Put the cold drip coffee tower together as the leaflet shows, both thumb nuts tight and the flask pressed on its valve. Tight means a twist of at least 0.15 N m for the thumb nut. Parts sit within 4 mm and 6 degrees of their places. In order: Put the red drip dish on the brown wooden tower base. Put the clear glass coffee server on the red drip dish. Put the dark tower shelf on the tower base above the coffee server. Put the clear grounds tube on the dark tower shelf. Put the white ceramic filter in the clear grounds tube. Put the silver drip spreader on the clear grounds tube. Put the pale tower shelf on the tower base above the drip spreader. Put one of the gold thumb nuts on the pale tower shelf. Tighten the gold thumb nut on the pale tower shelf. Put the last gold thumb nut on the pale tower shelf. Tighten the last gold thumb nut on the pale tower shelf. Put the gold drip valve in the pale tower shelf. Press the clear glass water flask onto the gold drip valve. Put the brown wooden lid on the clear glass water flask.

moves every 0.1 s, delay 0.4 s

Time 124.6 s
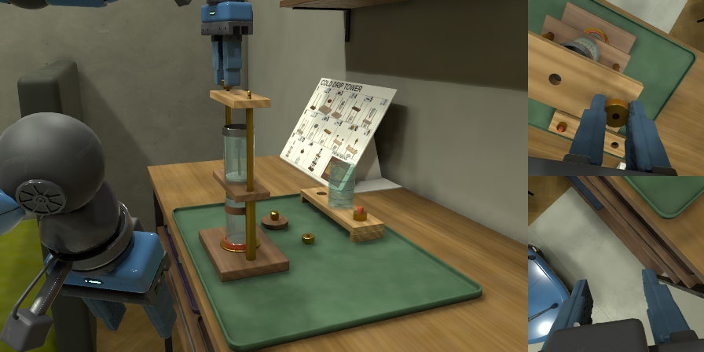C517 R467575355510589545598500480051e384543328 L483520450500600500442500581022e405477440

L500501500500549500500
L500501500500549500500
L500501500500549500500
L500501500500549500500
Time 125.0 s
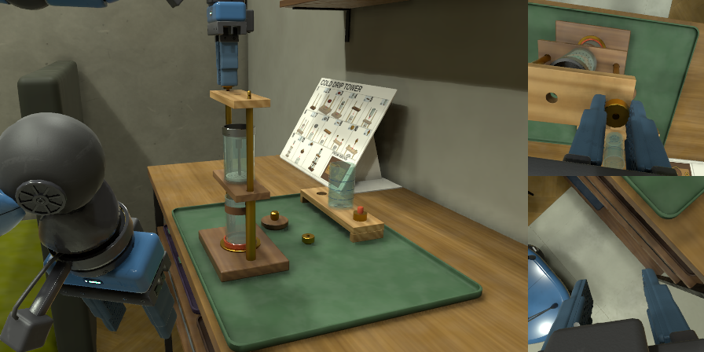C517 R468575355509589545598500480051e384543328 L483520450500600500498500600022e405477441

L500501500500549500500
L500501500500549500500
L500502500500548500500
L500502500500548500500
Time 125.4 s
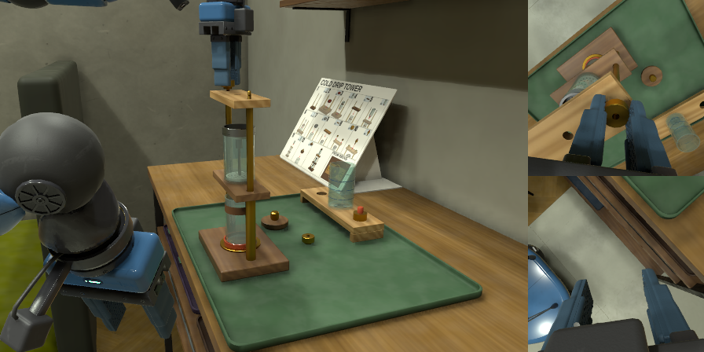C517 R468575355509589545598500480051e384543328 L483520450500600500559500580022e406476441

L500502500500549500500
L500502499500549500500
L500502499500548500500
L500502499500549500500
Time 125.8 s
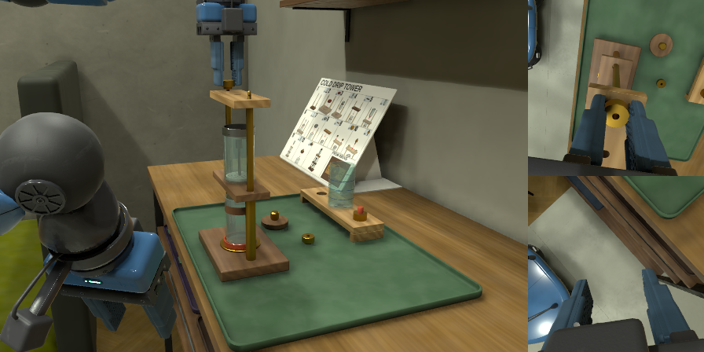C517 R467575355510589545598500480051e384543328 L483520450500600500598500518022e406476441

L500502499499549500500
L500501499499549500500
L500501499500545500500
L500501499500528500500
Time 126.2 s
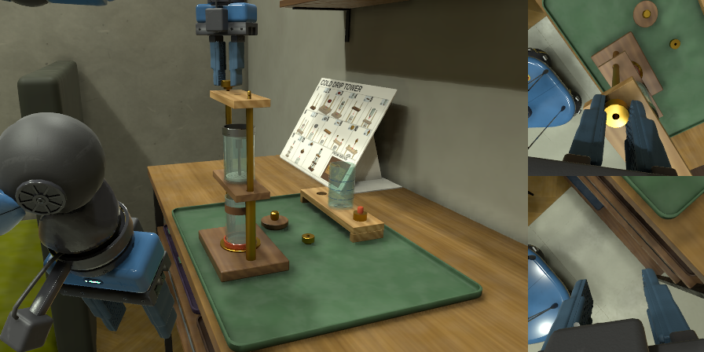C517 R468575355509589545598500480051e384543328 L484520450500600500584500446022e406476440

hold
hold
L500501499500500500500
hold
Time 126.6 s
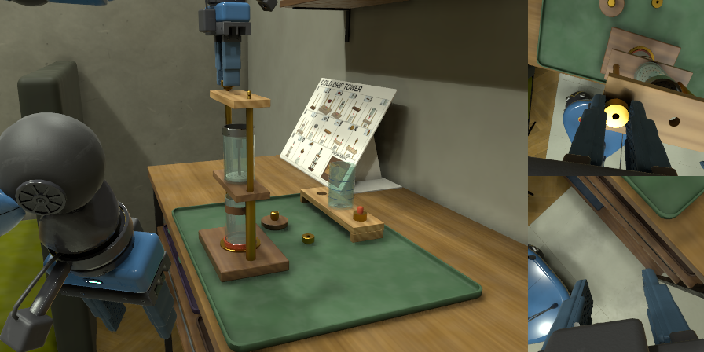C517 R468575355509589545598500480051e384543328 L484520450500600500536500407022e406476440

L500501499500500500514
L500501499500499500511
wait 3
L500500500
L500500501500496500500
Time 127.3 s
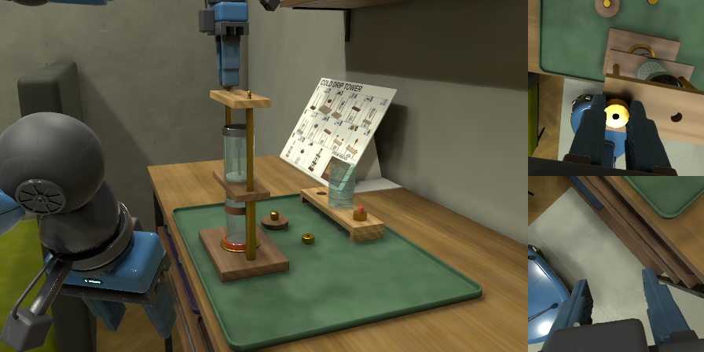C517 R468575355509589545598500480051e384543328 L484520450500600500536500407022e406476440

L499500501500477500500
L499499500500457500500
L499499500500448500500
L500499500500446500500
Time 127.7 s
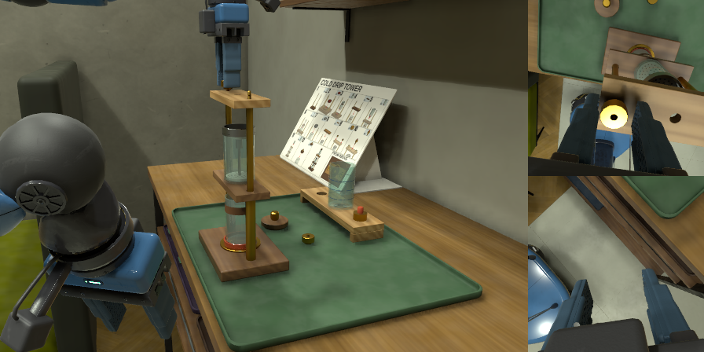C517 R468576354509589545598500480051e384543328 L484521450500600500538500408033e406476440

L500500500500446500500
L500500500500446500500
L499500500500446500500
L499499500500446500500
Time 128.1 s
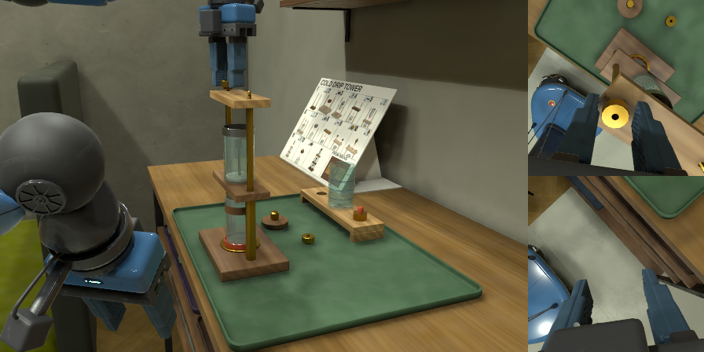C517 R468575355509589545598500480051e384543328 L484520450500600500586500448033e406476440

L499499500500446500500
L499500500500446500500
L500500500500447500500
L500499500500446500500
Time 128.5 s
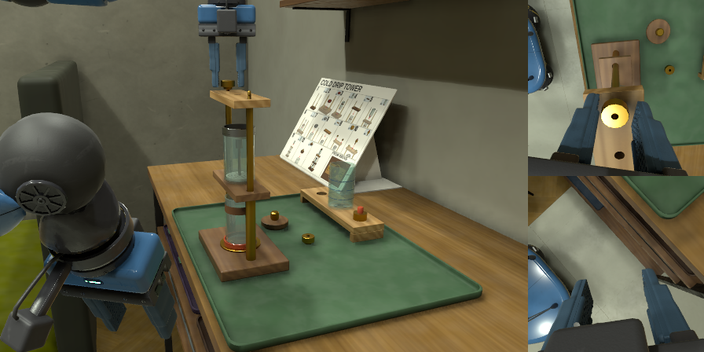C517 R468575355509589545598500480051e384543328 L484520450500600500592500539033e406476441

L500499500500446500500
L499500500500446500500
L499500500500446500500
L500500500500446500500
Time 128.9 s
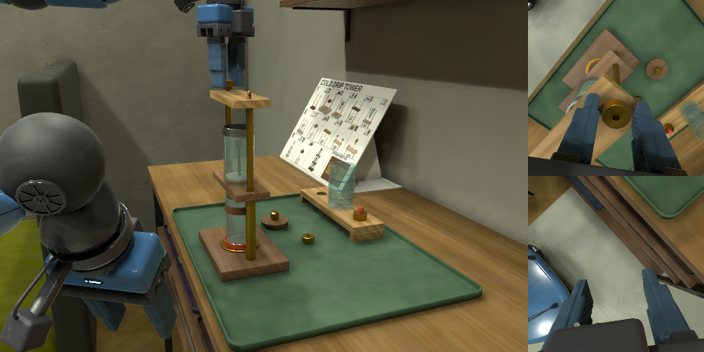C517 R468575355509589545598500480051e384543328 L484520450500600500533500594033e405477440

L500499500500446500500
L500499500500446500500
L499500500500447500500
L499500500500447500500
